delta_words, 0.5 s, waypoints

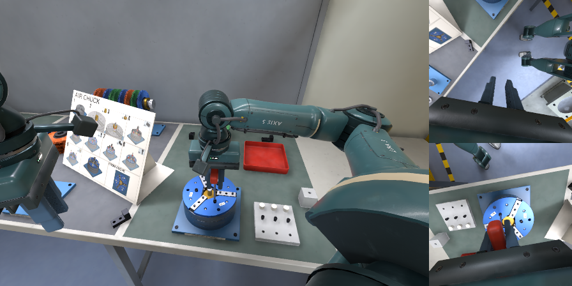R 1 368 354, 0 100 4, -100 0 7, 17. L -248 265 188, 0 100 0, 37 0 -93, 22. Base. Head -37 34. Camera 524, 0 57 82, 100 0 0

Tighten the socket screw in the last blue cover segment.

R right 3 away 2 ccw 66 close 17 L right 0 B500500500
